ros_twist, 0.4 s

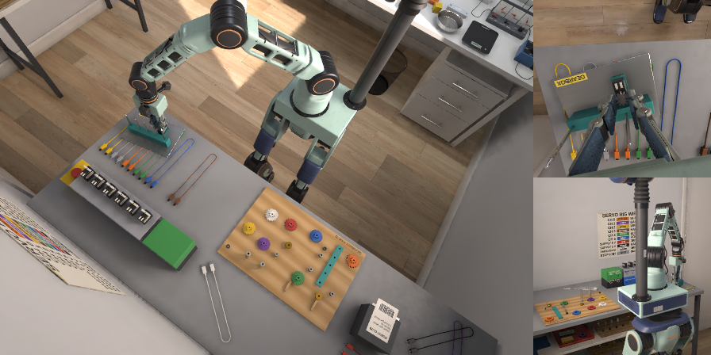R 385 -443 74, 0 0 -100, -21 98 0, 21. Base. Camera 781 187 1173, -39 -14 -91, -56 82 11

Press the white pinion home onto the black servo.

twist: {linear: {x: 0.001, y: 0.000, z: 0.009}, angular: {x: 0.00, y: 0.00, z: 0.00}}
gripper: {position: 0.011}
cmd_vel: {linear: {x: 0.000, y: 0.000}, angular: {z: 0.000}}
